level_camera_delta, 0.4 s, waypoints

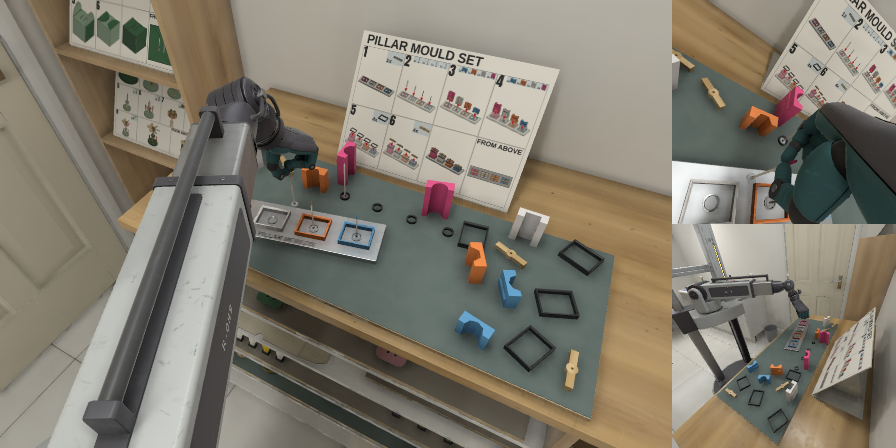R -104 574 655, -5 100 -6, 68 8 73, 0, tips 18 40 104, 20 53 102, 7 34 77, -8 30 69, -17 31 62. Base. Camera 710, -2 74 67, 100 3 0

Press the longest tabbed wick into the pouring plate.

R393497505500500501500t501504498i501498499m500499499r500500498l501500500 B500500500
